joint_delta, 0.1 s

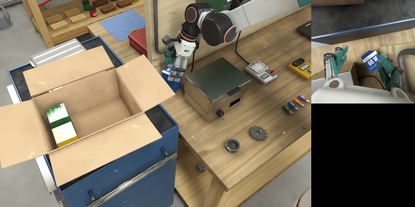R joints 88 55 134 18 80 -65, 133 -760 162, 31 -16 -94, -42 -91 1, 96. Torso joints 305. Camera 599 -139 878, -34 -54 -77, -83 55 -3

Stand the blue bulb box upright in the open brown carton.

R501491512486474584500
